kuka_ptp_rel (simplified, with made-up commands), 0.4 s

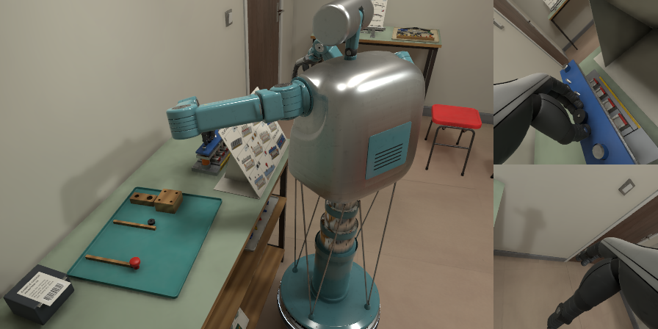R joints 48 18 -23 116 20 -112 30, 515 -181 242, 0 0 -100, 100 0 0, 96, tips 15 -12 123, 21 106 124, 4 106 125. L joints 80 74 -93 103 97 -39 -25, 465 331 119, 0 1 -100, -70 72 1, 29, tips 15 -25 124, 24 -69 125, 6 -69 125. Torso joints 346. Base. Camera -771 836 898, 72 -40 -57, -50 -86 -3

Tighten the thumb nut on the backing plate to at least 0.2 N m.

L: PTP_REL {A1 -0.09, A2 0.06, A3 0.08, A4 0.17, A5 -0.17, A6 0.16, A7 0.47}
L: GRIP(27.1)
L: SET_thumb({thumb_x -0.1, thumb_y -1.7, thumb_z 0.0})
L: SET_index({index_x 0.0, index_y 1.5, index_z 0.0})
L: SET_middle({middle_x 0.0, middle_y 2.0, middle_z 0.0})
